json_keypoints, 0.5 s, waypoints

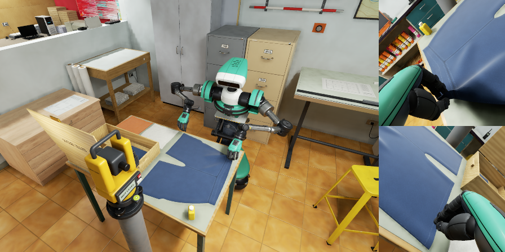R 461 -243 868, 7 0 -100, 100 4 7, 0, tips 14 46 123, 22 52 126, 4 51 126, -13 51 122, -27 53 109. L 590 179 865, 7 -1 -100, -99 12 -7, 2, tips 16 -40 123, 21 -57 126, 4 -57 126, -12 -52 122, -28 -53 109. Base. Camera 1605 410 1862, -71 -38 -59, -46 89 -1
{"right": {"points": [453.6, -243.5, 987.5, 451.5, -243.5, 867.1, 471.4, -242.6, 868.4], "thumb": [13.9, 46.4, 123.4], "index": [21.7, 51.6, 125.8], "middle": [4.4, 50.7, 125.5], "ring": [-12.7, 50.6, 121.8], "little": [-27.2, 52.8, 109.5]}, "left": {"points": [581.8, 180.3, 985.2, 579.0, 180.0, 864.7, 601.1, 177.4, 866.3], "thumb": [16.4, -40.1, 122.7], "index": [21.5, -57.2, 125.5], "middle": [3.8, -57.5, 125.6], "ring": [-12.3, -51.5, 121.6], "little": [-28.0, -53.1, 109.2]}, "base": [0.0, 0.0, 0.000]}

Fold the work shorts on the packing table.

{"right": {"points": [457.4, -239.8, 970.2, 444.3, -240.1, 849.4, 481.9, -238.9, 851.2], "thumb": [14.9, 26.8, 124.5], "index": [21.6, 66.9, 126.4], "middle": [4.3, 65.5, 125.9], "ring": [-12.2, 63.4, 121.3], "little": [-27.3, 67.0, 109.5]}, "left": {"points": [581.6, 180.5, 985.4, 580.0, 180.0, 865.0, 599.8, 177.7, 866.4], "thumb": [17.4, -53.3, 117.6], "index": [20.5, -46.3, 121.5], "middle": [4.2, -52.7, 123.2], "ring": [-12.3, -51.4, 121.7], "little": [-27.9, -53.1, 109.2]}, "base": [0.0, 0.1, 0.000]}
